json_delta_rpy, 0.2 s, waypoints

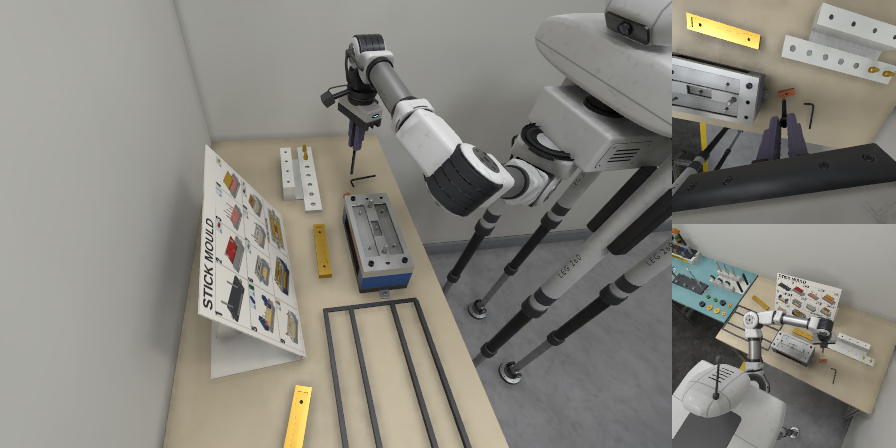R 613 -200 1080, 1 -1 -100, 43 -90 1, 11. Base. Camera 813 497 1564, -16 -65 -74, -98 18 5

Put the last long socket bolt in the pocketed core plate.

{"arm": {"position": {"x": -37.7, "y": 46.1, "z": 10.0}, "rotation": {"roll": 0.0, "pitch": 0.5, "yaw": 18.0}, "grip": 0.00}, "base": {"forward": 0.0, "left": -0.1, "turn_left": 0.0}}
